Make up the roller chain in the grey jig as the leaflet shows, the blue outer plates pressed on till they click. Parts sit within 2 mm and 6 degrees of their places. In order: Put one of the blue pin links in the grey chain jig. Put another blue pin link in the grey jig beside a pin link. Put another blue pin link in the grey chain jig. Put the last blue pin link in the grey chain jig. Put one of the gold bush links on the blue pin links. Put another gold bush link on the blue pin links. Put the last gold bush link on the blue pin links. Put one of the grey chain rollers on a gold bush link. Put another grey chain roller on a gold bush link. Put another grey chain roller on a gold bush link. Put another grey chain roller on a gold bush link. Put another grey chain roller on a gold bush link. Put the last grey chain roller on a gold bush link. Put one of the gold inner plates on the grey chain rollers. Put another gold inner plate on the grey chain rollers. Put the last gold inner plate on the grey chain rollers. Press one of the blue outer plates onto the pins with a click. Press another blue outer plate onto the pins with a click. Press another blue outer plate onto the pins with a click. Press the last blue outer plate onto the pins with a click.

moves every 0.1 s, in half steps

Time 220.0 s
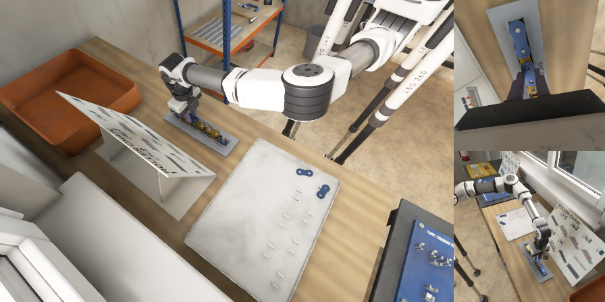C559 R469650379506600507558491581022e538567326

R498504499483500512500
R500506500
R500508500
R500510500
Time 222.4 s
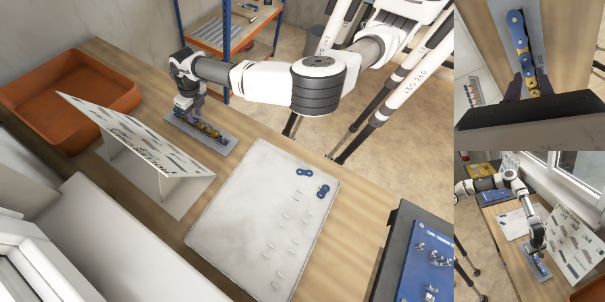C559 R474647376501600500557500582035e541561323

R592498451500486500500
R598500449500486500500
R598502449501486498500
R598502449501486498500
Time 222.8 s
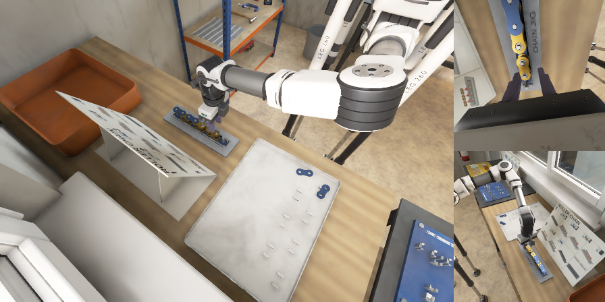C559 R494647366500600500549500587035e558556311

R598500449501486498500
R599500447500486500500
R598500449498486499500
R598502449499486497500
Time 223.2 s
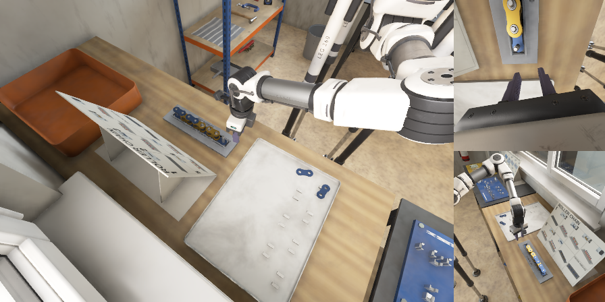C559 R514647355500600500539500592035e578551303

R596502448501486498500
R598500449500484500500
R599500447500486500500
R599500447500486500500e629498498
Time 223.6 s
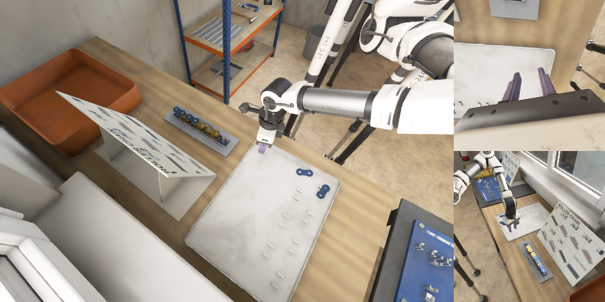C559 R534647344500600500530500596035e601546300

R601502448501486498500e634512505
R598502449499486497500e630506514
R595502450498486499500
R589504453500486500500e614498536
